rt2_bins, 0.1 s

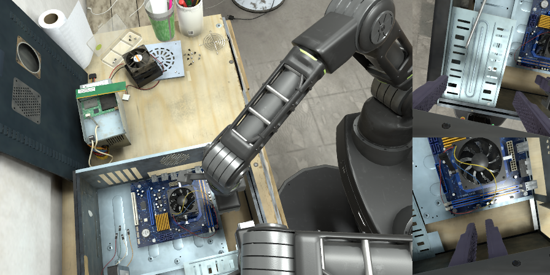R 533 -43 93, 0 0 -100, 2 -100 0, 17. L 518 128 223, 0 0 -100, 0 -100 0, 110. Camera 586 141 885, -5 -41 -91, -98 18 -3

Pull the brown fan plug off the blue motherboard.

0 132 128 123 128 128 128 216 128 128 128 128 128 128 0
